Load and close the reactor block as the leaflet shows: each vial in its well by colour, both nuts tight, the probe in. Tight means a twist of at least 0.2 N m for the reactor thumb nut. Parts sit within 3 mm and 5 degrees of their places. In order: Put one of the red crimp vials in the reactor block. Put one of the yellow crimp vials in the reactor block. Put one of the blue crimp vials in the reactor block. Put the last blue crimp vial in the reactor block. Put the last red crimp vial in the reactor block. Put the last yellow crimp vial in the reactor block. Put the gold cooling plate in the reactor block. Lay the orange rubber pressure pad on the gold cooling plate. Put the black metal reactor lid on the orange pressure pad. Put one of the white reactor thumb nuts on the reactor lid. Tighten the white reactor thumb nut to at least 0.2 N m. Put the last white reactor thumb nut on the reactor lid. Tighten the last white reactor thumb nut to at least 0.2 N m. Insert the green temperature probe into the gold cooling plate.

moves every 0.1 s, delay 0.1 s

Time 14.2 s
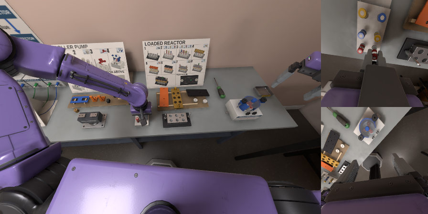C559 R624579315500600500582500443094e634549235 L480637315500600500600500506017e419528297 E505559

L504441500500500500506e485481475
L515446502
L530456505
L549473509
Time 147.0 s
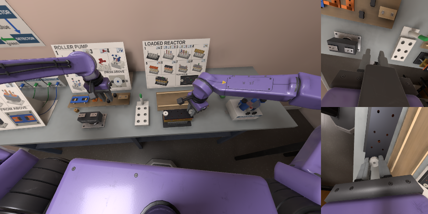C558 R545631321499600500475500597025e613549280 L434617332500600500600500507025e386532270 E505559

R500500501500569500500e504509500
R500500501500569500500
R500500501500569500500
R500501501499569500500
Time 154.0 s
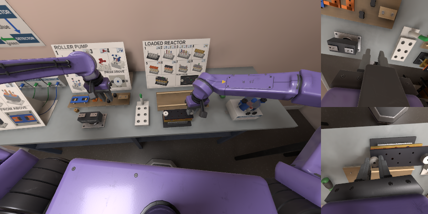C559 R545631321499600500400499499025e612545280 L434617332500600500600500507025e386532270 E505559

R500500500500568500500
R500500500500569500500
R500500500500569500500
R500500500499569500500
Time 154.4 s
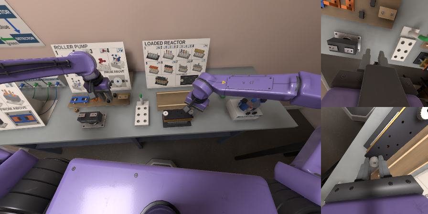C558 R545631321500600500424499565024e612547280 L434616332500600500600500507025e386532270 E505559

R500500500499568500500
R500500500500569501500
R500500500500569500500
R499500501500569500500
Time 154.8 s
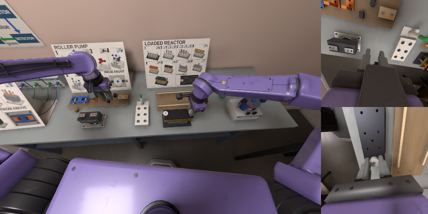C558 R545631321499600500506500600024e613549280 L434616332500600500600500507025e386532270 E505559

R499500501500568500500e504511501
R499500501500568500500
R499500501500569500500
R500500501500569500500
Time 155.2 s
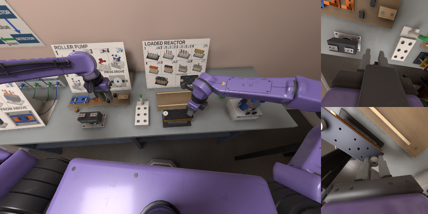C558 R545632321500600500570500571024e614552281 L434617332500600500600500507025e386532270 E505559

R500500501500569500500
R500500502500569500500
R500500502500569500500
R500500502500569500500
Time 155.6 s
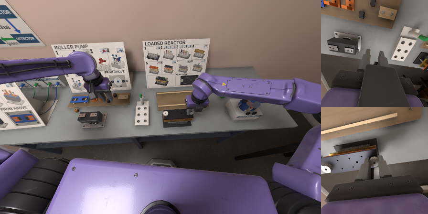C558 R545632321500600500599500487024e615555281 L434617332500600500600500507025e386532270 E505559

R500500502500568500500
R501500502500568500500
R501500502500569500500
R501500501500569500500
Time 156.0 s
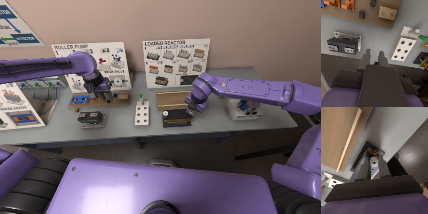C558 R545632321500600500566500425024e616557281 L434617332500600500600500507025e386532270 E505559

R501500501500569500500
R501500501500569500500
R501500501500567500500
R501500501500557500500
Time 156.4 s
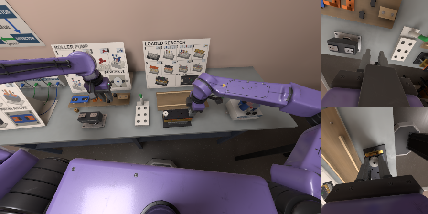C559 R545632321500600500480500402024e617561280 L434617332500600500600500507025e386532270 E505559

R501500501500544500500
R501500500500527500500
hold
hold
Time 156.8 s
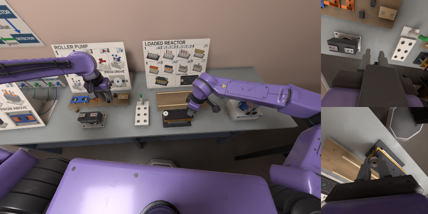C559 R545632321500600500442500418024e617562280 L434617332500600500600500507025e386532270 E505559

R501500500
hold
R501500500500500500512
hold
hold
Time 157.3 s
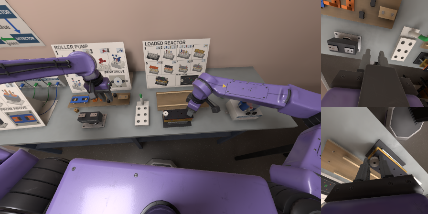C559 R545632321500600500442500419036e617562280 L434617332500600500600500507025e386532270 E505559

R500500500
R500500500500498500500
R500500500500488500500
R500500500500475500500
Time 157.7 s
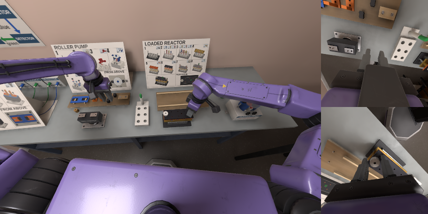C559 R545632321499600500445500417036e617562280 L434617332500600500600500507025e386532270 E505559

R500500500500457500500
R500500500500444500500
R500500500500435500500
R500500500501432500500
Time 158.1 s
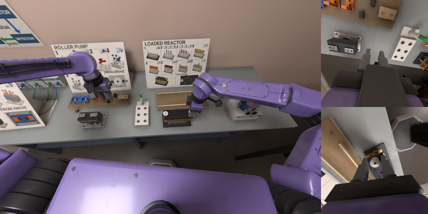C559 R545632321499600500501500400036e617560280 L434617332500600500600500507025e386532270 E505559

R500500500501431500500
R500500499501431500500e498493500
R500499500500432500500
R500500499500432500500
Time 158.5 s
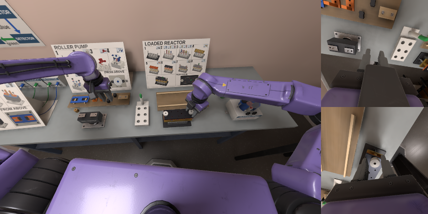C559 R545632321499600500567501425036e616557280 L434617332500600500600500507025e386532270 E505559

R500499500501432500500
R500500500501431500500
R500500500501431500500
R500500500500431500500
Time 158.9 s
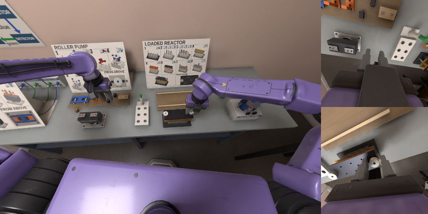C559 R545632321499600500600501498036e615554280 L434617332500600500600500507025e386532270 E505559

R500500500500431500500
R500499500500431500500
R500500500501432500500
R500499500501432500500
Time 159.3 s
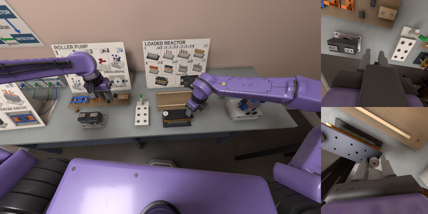C559 R545632321499600500562500579036e614551280 L434617332500600500600500507025e386532270 E505559

R500500500501432500500e498496500
R500499500500431500500
R500500500500431500500
R500500500500431500500
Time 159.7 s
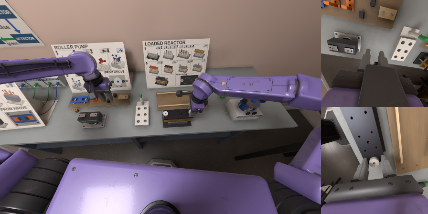C559 R545632321499600500484500599036e613549280 L434617332500600500600500507025e386532270 E505559

R500500500500431500500
R500500500501432500500
R501500500501432500500
R500500499501432500500
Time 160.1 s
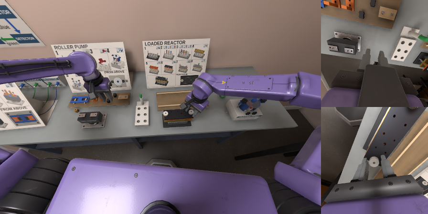C559 R545632321499600500417499556036e613547280 L434617332500600500600500507025e386532270 E505559

R500499500500431499500
R500500500500433499500
R500500500500442499500
R500500500500456500483
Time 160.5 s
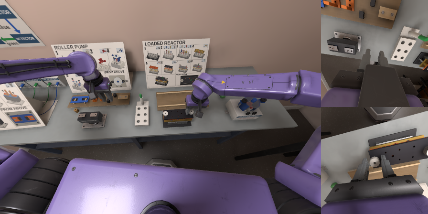C559 R545632321500600500402500480036e611545280 L434617332500600500600500507025e386532270 E505559

R500500500500474500500
R500500500500488500500
hold
hold
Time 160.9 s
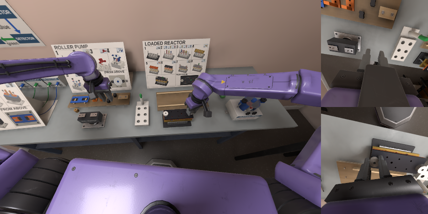C558 R545632321500600500409500458024e611544280 L434617332500600500600500507025e386532270 E505559

hold
R500500500500512500500
R500500500500525500500
R500500500500544500500
R500500500500556500500
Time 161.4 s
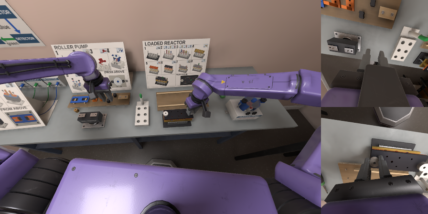C559 R545632321500600500403500474024e611545280 L434617332500600500600500507025e386532270 E505559

R500500500500565500500e504508500
R500500500500568500500
R500500500500569500500
R500500500500569501500
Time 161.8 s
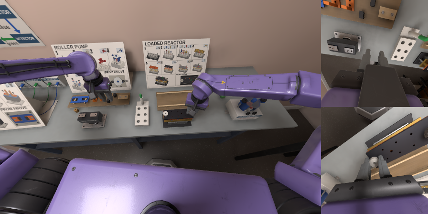C559 R545632321500600500408500539024e612546280 L434617332500600500600500507025e386532270 E505559

R500500500500568501500
R500500500500568501500
R500500500500569500500
R500500500500569500500
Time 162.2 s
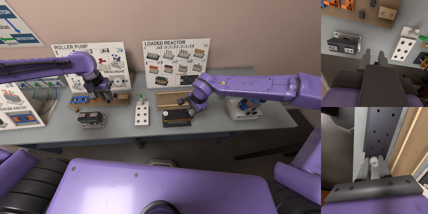C558 R545632321500600500465500594024e613548280 L434617332500600500600500507025e386532270 E505559

R499500501500569500500
R499500501500569501500
R499500501500569501500
R500500501500569501500
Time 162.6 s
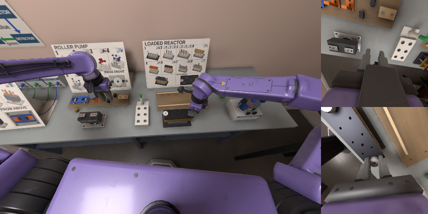C558 R545632321500600500545500589024e614550281 L434616332500600500600500507025e386532270 E505559

R500500501499568500500
R500500501499568500500e503511501
R500500501499569500500
R500500501500569500500
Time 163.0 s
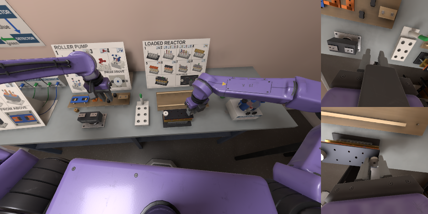C558 R545632321500600500596500528024e615553281 L434617332500600500600500507025e386532270 E505559

R500500501500569500500
R500500501500569500500
R500500501500569500500
R500500501500569500500
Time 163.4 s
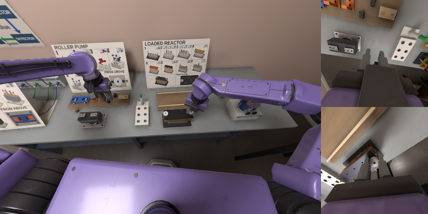C558 R545632321500600500580500440024e616557281 L434617332500600500600500507025e386532270 E505559

R501500501500568500500
R501500501500569500500
R501501501500569500500
R501501501500567500500
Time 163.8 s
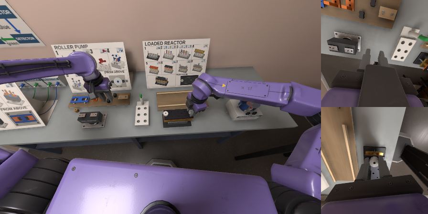C558 R545632321500600500510500401024e617560280 L434617332500600500600500507025e386532270 E505559

R501500501500557500500
R501500501500544500500
R501500500500526500500
R501500500500513500500
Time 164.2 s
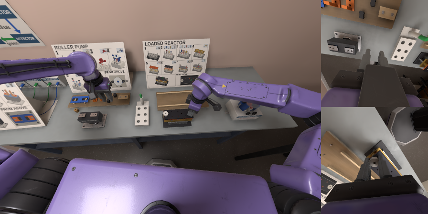C558 R545632321500600500447500415024e617562280 L434617332500600500600500507025e386532270 E505559

hold
hold
hold
R501500500500499500512
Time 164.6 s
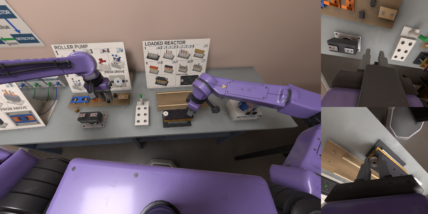C559 R545632321500600500442500419024e617562280 L434617332500600500600500507025e386532270 E505559

hold
hold
hold
R499500500500498500500
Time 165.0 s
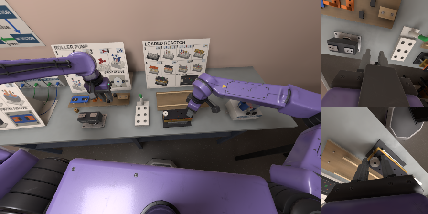C559 R545632321500600500442500418036e617562280 L434617332500600500600500507025e386532270 E505559

R499500500500488500500
R500500500500476500500
R500500500500458500500
R500500500500444500500
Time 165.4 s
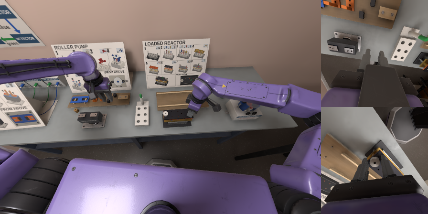C559 R545632321500600500463500407036e617561280 L434617332500600500600500507025e386532270 E505559

R500500500500435500500
R500500500500432500500
R500500500500431500500
R500500500501431500500e498494500
